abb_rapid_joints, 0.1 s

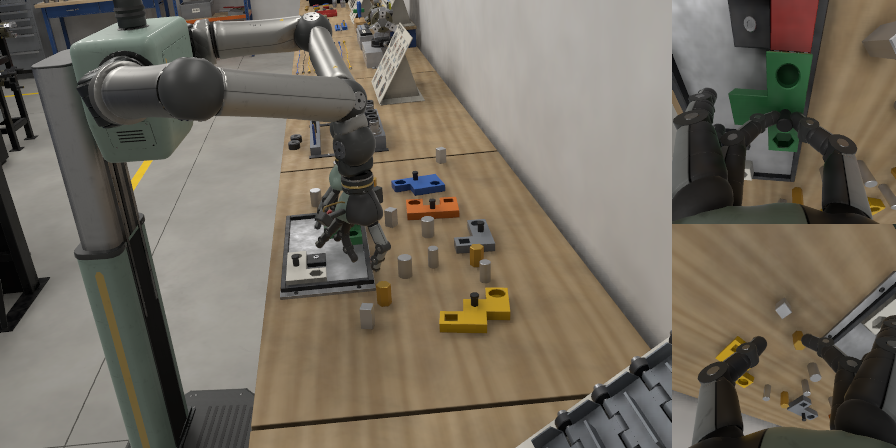R joints 108 52 -120 98 -73 9 -2, 534 -348 154, 0 1 -100, -72 69 0, 40, tips 0 -30 145, 23 102 129, 0 28 146, -23 99 133. L joints 92 10 -112 91 -68 4 -6, 490 17 70, -4 0 -100, 100 6 -4, 8, tips 0 15 144, 23 -80 144, 0 -11 146, -23 -80 144. Torso joints 821. Base. Camera 591 -1497 772, -8 90 -42, 99 5 -9
T_ROB_R: MoveAbsJ [107.9,52.4,-120.1,97.8,-72.6,8.6,-2.1], vmax, fine, tool0;
T_ROB_R: g_MoveTo 40.1;
T_ROB_R: Set_thumb [0.0,-29.6,144.5];
T_ROB_R: Set_index [23.0,102.4,129.3];
T_ROB_R: Set_middle [0.0,28.2,146.1];
T_ROB_R: Set_ring [-23.0,98.6,132.7];
T_ROB_L: MoveAbsJ [92.1,10.4,-112.3,91.2,-68.2,4.0,-6.0], vmax, fine, tool0;
T_ROB_L: g_MoveTo 8.0;
T_ROB_L: Set_thumb [0.0,14.9,143.8];
T_ROB_L: Set_index [23.0,-80.5,144.3];
T_ROB_L: Set_middle [0.0,-10.8,146.1];
T_ROB_L: Set_ring [-23.0,-80.5,144.4];
Set_torso [820.7];
Set_base [0.0,0.0,0.0];

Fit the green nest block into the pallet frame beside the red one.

T_ROB_R: Set_thumb [0.0,-29.4,144.5];
T_ROB_R: Set_index [23.0,101.8,129.7];
T_ROB_R: Set_middle [0.0,27.9,146.1];
T_ROB_R: Set_ring [-23.0,102.7,128.7];
T_ROB_L: MoveAbsJ [92.1,10.3,-112.3,90.8,-68.1,4.1,-6.2], vmax, fine, tool0;
T_ROB_L: g_MoveTo 0.0;
T_ROB_L: Set_thumb [0.0,-8.4,131.5];
T_ROB_L: Set_index [23.0,-80.1,144.5];
T_ROB_L: Set_middle [0.0,25.4,122.5];
T_ROB_L: Set_ring [-23.0,-80.1,144.5];
Set_base [-0.1,0.0,0.0];
